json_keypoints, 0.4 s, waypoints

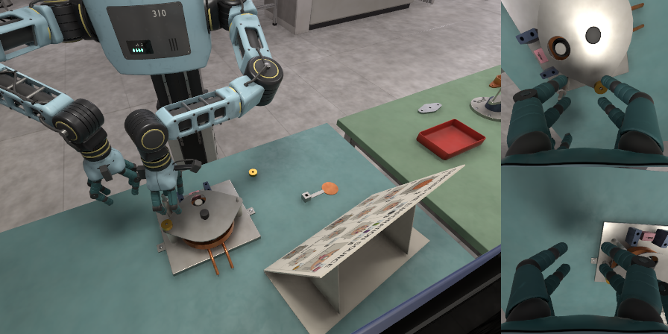R 472 -103 1010, -1 0 -100, -39 92 0, 46, tips 18 -31 131, 19 31 131, -19 31 131, -19 -31 131. L 509 28 995, 2 -1 -100, 100 -2 2, 46, tips 18 31 131, 19 -31 131, -19 -29 130, -19 29 130. Base. Camera 955 197 1555, -69 5 -72, 11 99 -3
{"right": {"points": [472.5, -102.8, 1129.8, 484.4, -133.5, 1009.8, 458.9, -72.7, 1009.8], "thumb": [18.4, -31.1, 131.2], "index": [18.6, 31.0, 130.8], "middle": [-18.6, 30.7, 130.9], "ring": [-18.6, -30.8, 131.2]}, "left": {"points": [506.9, 28.5, 1115.2, 541.7, 26.9, 995.8, 475.8, 28.2, 994.7], "thumb": [18.5, 30.8, 130.7], "index": [18.6, -31.4, 130.8], "middle": [-18.6, -29.2, 130.0], "ring": [-18.6, 29.0, 130.3]}, "base": [0.0, 0.0, 0.000]}

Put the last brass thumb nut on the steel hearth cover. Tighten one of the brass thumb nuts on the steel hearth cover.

{"right": {"points": [505.0, -35.4, 1116.8, 537.0, -44.0, 996.9, 473.3, -27.4, 996.8], "thumb": [18.4, -31.3, 131.2], "index": [18.6, 31.4, 130.8], "middle": [-18.6, 31.5, 130.9], "ring": [-18.6, -31.5, 131.2]}, "left": {"points": [433.0, 119.9, 1091.8, 464.2, 130.9, 971.8, 402.0, 108.5, 971.8], "thumb": [18.5, 31.1, 130.7], "index": [18.6, -31.1, 130.8], "middle": [-18.6, -30.3, 130.1], "ring": [-18.6, 30.5, 130.7]}, "base": [0.0, 0.2, 0.000]}
